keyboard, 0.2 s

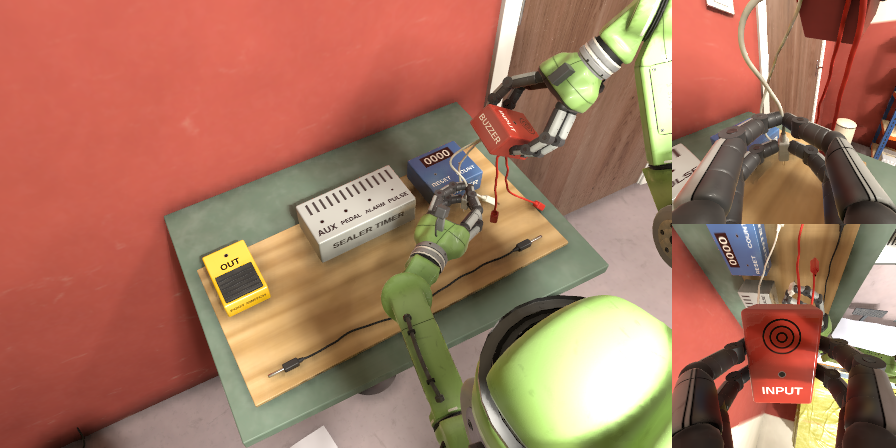R 231 656 664, -67 74 -8, 37 23 -90, 63, tips 18 -40 147, 18 39 146, -18 38 147, -18 -41 147. L 175 813 661, 50 6 86, 87 0 -50, 0, tips 17 3 146, 18 -7 147, -18 -12 145, -18 12 145. Base. Camera 956, -6 80 60, 100 8 0

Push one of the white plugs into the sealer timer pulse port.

R> x15 L> a7 r15 s5 i1 q4
